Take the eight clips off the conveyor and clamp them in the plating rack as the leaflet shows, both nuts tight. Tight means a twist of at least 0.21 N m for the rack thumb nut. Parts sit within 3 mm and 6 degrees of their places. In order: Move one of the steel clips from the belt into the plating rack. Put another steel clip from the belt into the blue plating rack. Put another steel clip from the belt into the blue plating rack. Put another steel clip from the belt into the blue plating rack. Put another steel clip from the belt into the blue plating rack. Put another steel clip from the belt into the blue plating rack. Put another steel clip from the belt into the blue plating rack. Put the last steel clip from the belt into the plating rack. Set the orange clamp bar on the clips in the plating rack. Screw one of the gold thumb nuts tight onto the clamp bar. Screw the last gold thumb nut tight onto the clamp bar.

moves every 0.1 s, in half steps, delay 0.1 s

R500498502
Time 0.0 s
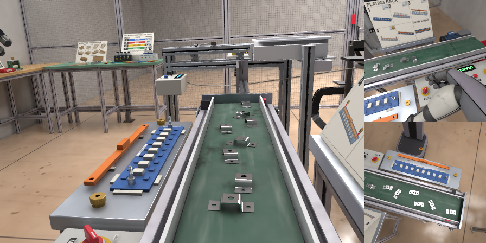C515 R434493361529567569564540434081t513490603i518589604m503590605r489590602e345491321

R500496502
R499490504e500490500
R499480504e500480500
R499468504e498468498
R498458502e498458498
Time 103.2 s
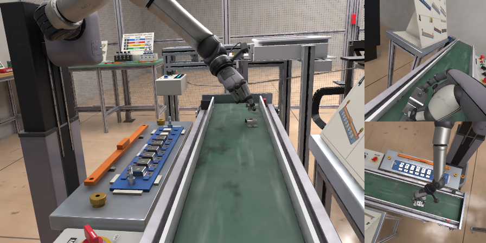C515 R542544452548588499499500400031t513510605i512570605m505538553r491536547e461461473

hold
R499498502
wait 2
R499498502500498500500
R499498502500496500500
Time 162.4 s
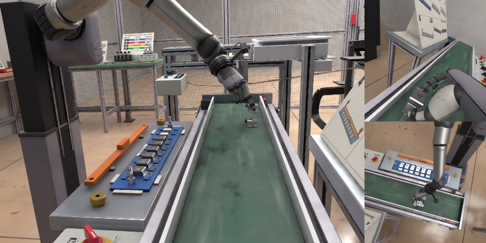C515 R542544452548588500500500400031t513510605i512570605m505538553r491536547e461461473

R499498502500496500500
R499498502
hold
hold
R499496502500502500500
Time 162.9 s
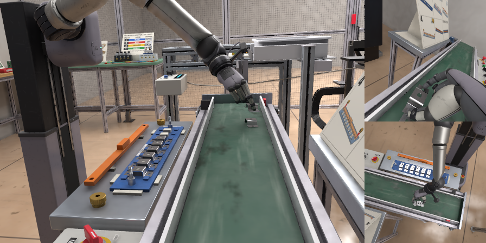C515 R542544452548588501502500400031t513510605i512570605m505538553r491536547e460461472

R499496502500504500500
hold
R499498502500502500500
hold
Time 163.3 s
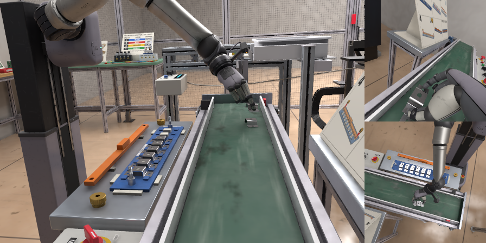C515 R542544452548588500500500400031t513510605i512570605m505538553r491536547e461461472

R499498502
hold
hold
hold
R499498502500502500500
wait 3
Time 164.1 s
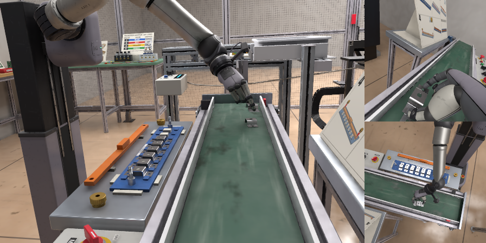C515 R542544452548588500499500400031t513510605i512570605m505538553r491536547e461461473

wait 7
R499496502499500498500
hold
hold
hold
R499498502498498501500
hold
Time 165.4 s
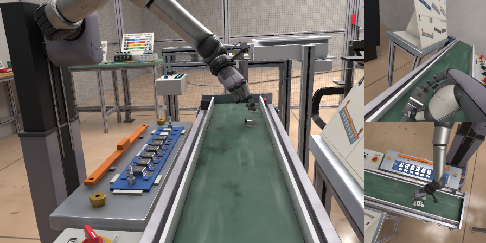C515 R542544452548587500499500400031t513510605i512570605m505538553r491536547e461461473

hold
hold
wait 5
R497498503502500501500
hold
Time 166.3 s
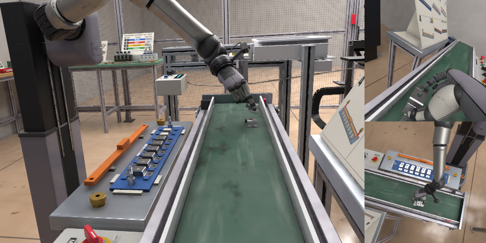C515 R542544452548588500500499400031t513510605i512570605m505538553r491536547e461461473

hold
R499496502
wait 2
R499498502498502499500
hold
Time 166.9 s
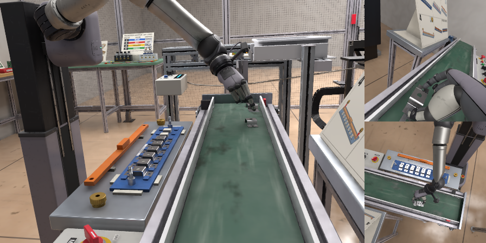C515 R542544452548588501500501400031t513510605i512570605m505538553r491536547e461461472

R499498502
hold
hold
R499496502500502500500
R499496502500504500500
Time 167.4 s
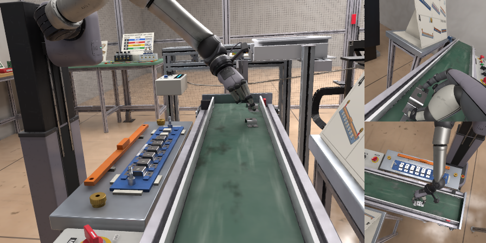C515 R542544452548588499499500400031t513510605i512570605m505538553r491536547e461461473

hold
hold
R499498502
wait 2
R499498502500498500500
R498498501
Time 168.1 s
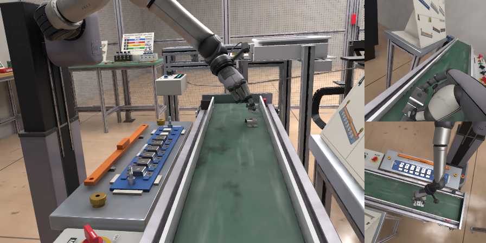C515 R542544452548588499498500400031t513510605i512570605m505538553r491536547e461462473

R496498501500498500500
hold
hold
hold
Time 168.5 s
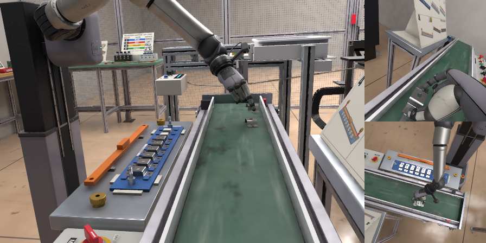C515 R542544452548588499499500400031t513510605i512570605m505538553r491536547e461461473

R499498502500496500500
R501498504500494500500
hold
hold
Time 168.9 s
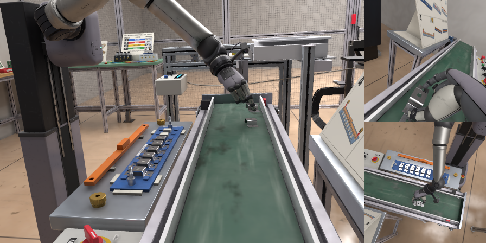C515 R542544452548588501501500400031t513510605i512570605m505538553r491536547e461461472

R499496502
hold
hold
R499496502499502498500
R499496502499504498500
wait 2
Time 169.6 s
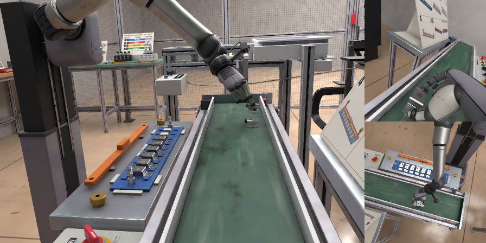C515 R542544452548588500500500400031t513510605i512570605m505538553r491536547e461461472

hold
R497498503
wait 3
R499498502
R499498502501502502500
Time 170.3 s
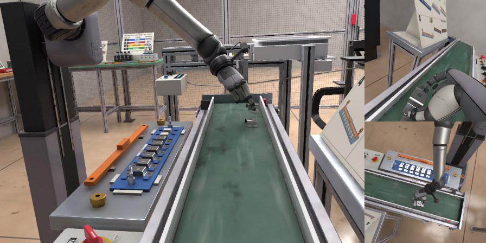C515 R542544452548588500500500400031t513510605i512570605m505538553r491536547e461461473

hold
hold
hold
hold
R499498502498498499500
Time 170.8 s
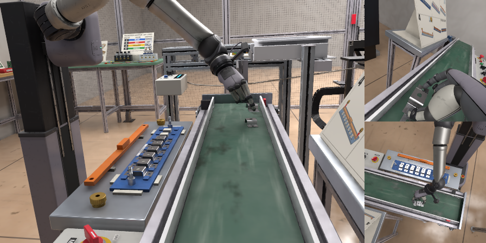C515 R542544452547588500499500400031t513510605i512570605m505538553r491536547e461461473

hold
hold
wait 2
R498496501502500499500
hold
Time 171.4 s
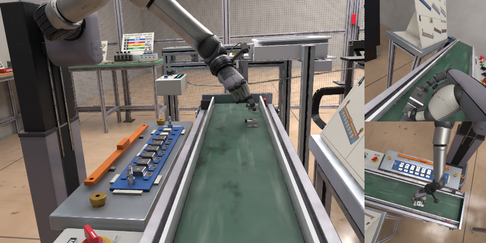C515 R542544452548588499500499400031t513510605i512570605m505538553r491536547e461461473

hold
hold
R499498504
R497498505498500501500
hold
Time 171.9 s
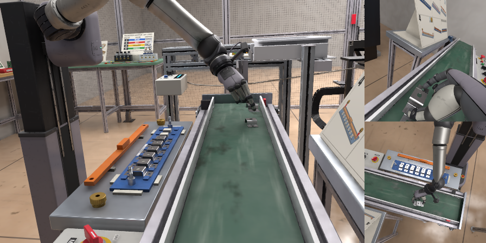C515 R542544452548588500500500400031t513510605i512570605m505538553r491536547e461461472

hold
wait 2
R501498502
hold
R499498502500502500500
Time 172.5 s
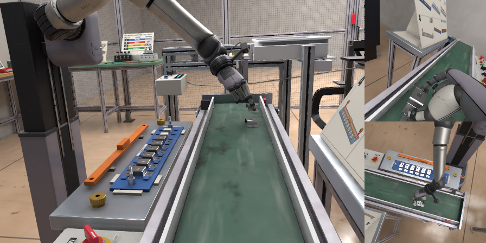C515 R542544452548588499500500400031t513510605i512570605m505538553r491536547e461461473

hold
R499496502
hold
hold
R499498502499498498500
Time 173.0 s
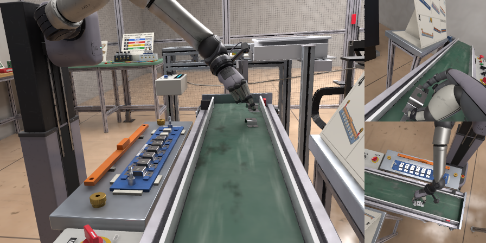C515 R542544452548588499499500400031t513510605i512570605m505538553r491536547e461462473

hold
R498498501500498500500
hold
R499496502
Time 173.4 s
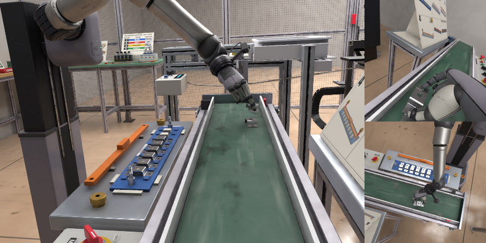C515 R542544452548588500500500400031t513510605i512570605m505538553r491536547e461461473

hold
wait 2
R497498503500502500500
hold
hold
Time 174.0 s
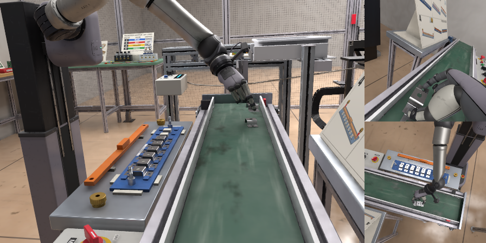C515 R542544452548588500500500400031t513510605i512570605m505538553r491536547e461461473

R499498502499502498500
hold
hold
R499498502500500500500
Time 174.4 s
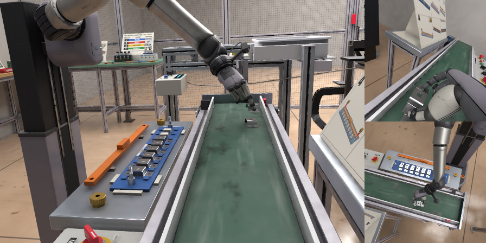C515 R542544452548588499498500400031t513510605i512570605m505538553r491536547e461461473

hold
hold
R497496503
R497496503500498500500
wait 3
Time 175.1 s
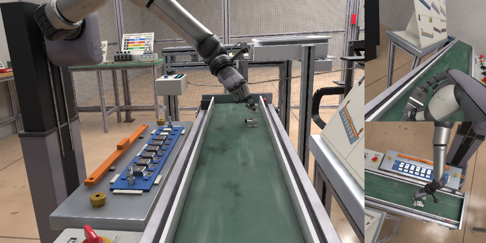C515 R542544452548588500499500400031t513510605i512570605m505538553r491536547e461461473

hold
hold
hold
R501498502
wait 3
R499496502499498502500
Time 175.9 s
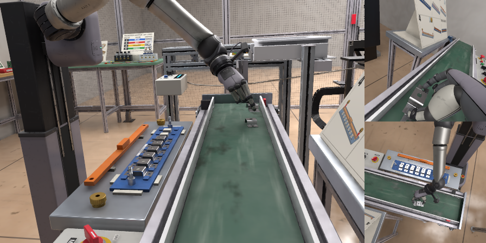C515 R542544452548588500499500400031t513510605i512570605m505538553r491536547e461461473

hold
hold
hold
R499498502499500498500
hold
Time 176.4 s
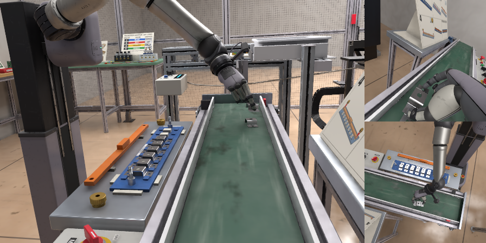C515 R542544452547588500500500400031t513510605i512570605m505538553r491536547e461461473

R497498503
hold
hold
hold
R499498502500498500500
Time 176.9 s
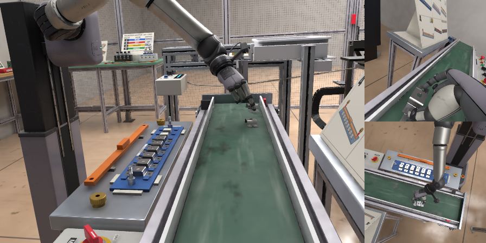C515 R542544452548588500500499400031t513510605i512570605m505538553r491536547e461461473

R499498502500496500500
hold
hold
hold
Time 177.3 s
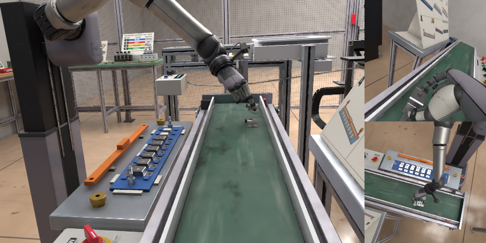C515 R542544452548588501502500400031t513510605i512570605m505538553r491536547e461461472

R499494502500502500500
R499492502500506500500
R499494502500508500500
R497498503500508500500
R497502503
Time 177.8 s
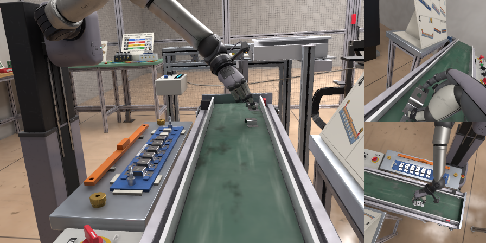C515 R542544452548588499499500400031t513510605i512570605m505538553r491536547e461461473

R499500502
hold
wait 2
R499498502499498498500
R498498501499494498500
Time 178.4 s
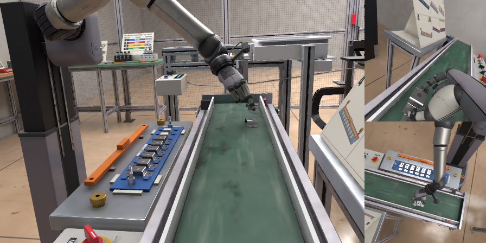C515 R542544452548588499497500400031t513510605i512570605m505538553r491536547e461462473

hold
hold
hold
R499496504500498500500
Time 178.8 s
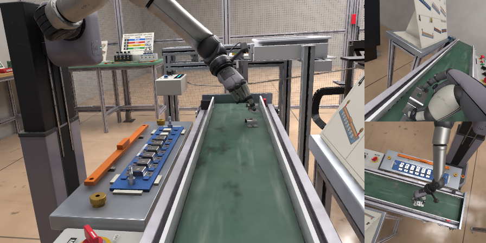C515 R542544452548588500500500400031t513510605i512570605m505538553r491536547e461461473

R499496504500494500500
hold
hold
R499498502
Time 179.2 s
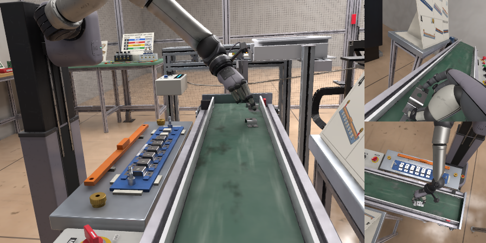C515 R542544452548588501502500400031t513510605i512570605m505538553r491536547e460461472

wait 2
R499494502500502500500
R499492502500504500500
R499496504500506500500
R499500504500506500500
hold
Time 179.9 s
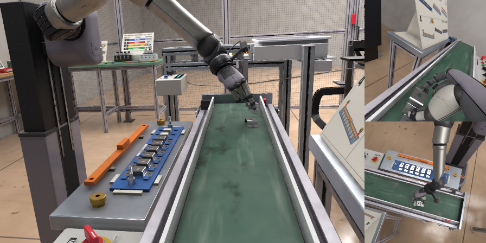C515 R542544452548588500500500400031t513510605i512570605m505538553r491536547e461461472

R499500502
hold
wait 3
R496498501498498501500
hold
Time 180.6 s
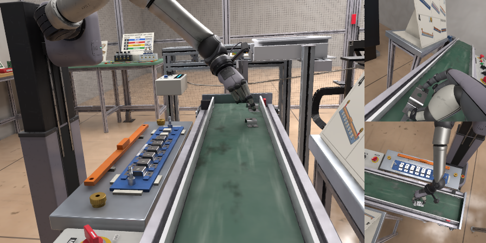C515 R542544453548588500499500400031t513510605i512570605m505538553r491536547e461462473

R498496501500498500500
R499496502
hold
hold
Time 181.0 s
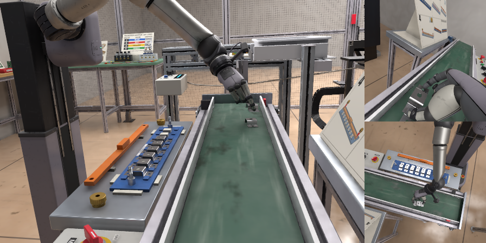C515 R542544452548588500500500400031t513510605i512570605m505538553r491536547e461461472

hold
R499498502
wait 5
R497498503498498501500
R497496503498496501500
R499496502
hold
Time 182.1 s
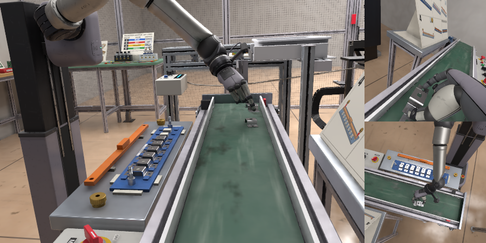C515 R542544452548588500501500400031t513510605i512570605m505538553r491536547e461461472

hold
hold
R499494502500502500500
R499492502500506500500
R499496504499506498500
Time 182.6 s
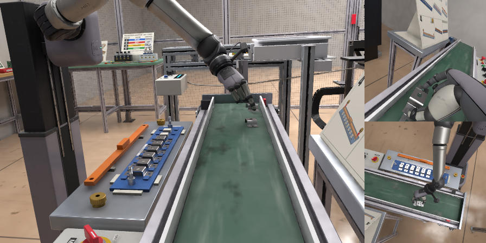C515 R542544452548588500501499400031t513510605i512570605m505538553r491536547e461461472

R497500505499506498500
R497502503
hold
hold
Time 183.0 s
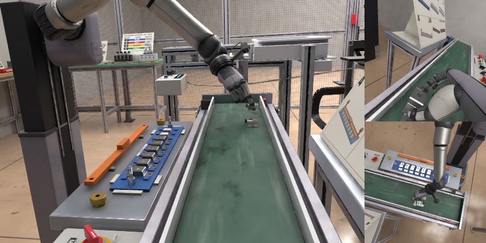C515 R542544453548588498498499400031t513510605i512570605m505538553r491536547e461461473

R499498502
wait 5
R501496502502500499500
hold
hold
R499498502
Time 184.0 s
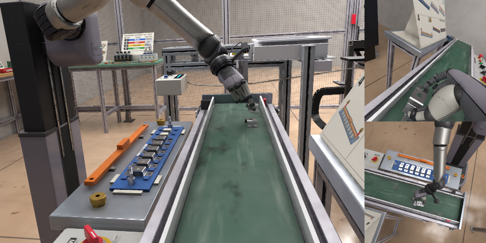C515 R542544452548588499498500400031t513510605i512570605m505538553r491536547e461462473

hold
hold
R497498503498498501500
R496498501
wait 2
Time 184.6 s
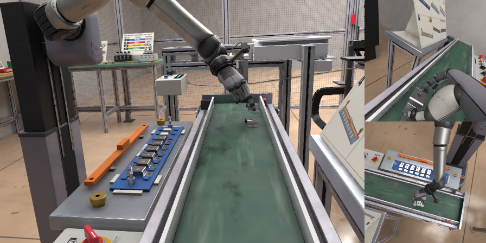C515 R542544452548588499498500400031t513510605i512570605m505538553r491536547e461461473

hold
R499498504500498500500
hold
hold
R499496502
